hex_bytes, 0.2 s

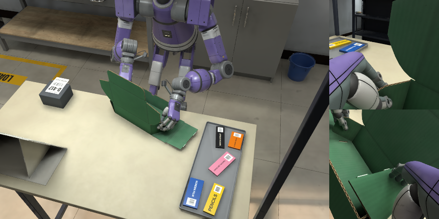R -207 1044 1082, -10 99 -11, -12 -13 -98, 96, tips 15 -28 114, 21 122 113, 4 124 113, -12 121 112. L -40 1068 864, -61 73 -30, -28 15 95, 0, tips 15 -39 124, 22 -52 126, 4 -51 125, -12 -48 121. Base. Camera 1916, -1 74 67, 100 2 0

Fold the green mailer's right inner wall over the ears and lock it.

7BF8377F878782571800080D8CA8547FF78B8377FD7B38188007E3818800800800800800800FFF800800800800800800800800800800800800800800800
